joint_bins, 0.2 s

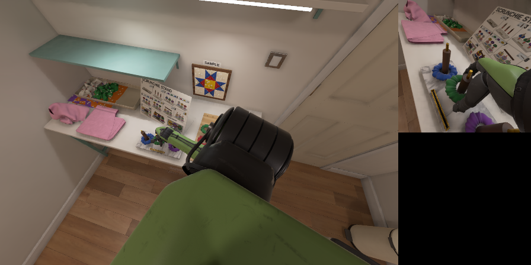R joints 6 11 71 -38 44, 528 -261 843, 17 24 -96, 81 -59 0, 80, tips 16 -1 125, 23 94 126, 6 95 125, -10 43 56. Torso joints 902. Base. Head -58 60. Camera 85 -57 1640, 26 -42 -87, -85 -53 0

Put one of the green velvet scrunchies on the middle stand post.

130 127 121 133 127 173 128 128 128 128 128 128 128 128 128 128 128 128 128 128 128 128 128 128
